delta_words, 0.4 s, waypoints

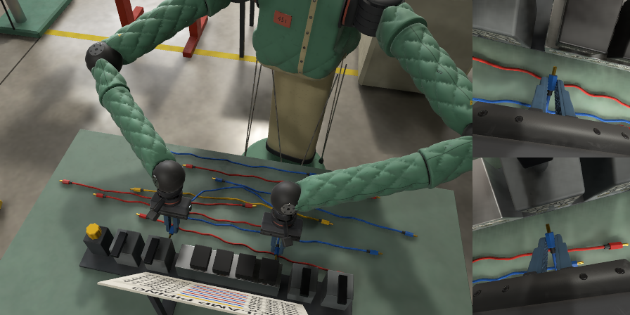R -194 1067 546, -6 97 -25, -98 0 22, 13. L 123 1068 480, -6 97 -24, -98 0 21, 13. Base. Camera 1991, 0 79 61, 100 0 0

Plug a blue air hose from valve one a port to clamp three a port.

R down 6 near 2 tipaway 0 close 13 L left 1 down 6 near 2 tipaway 0 close 13 B500500500
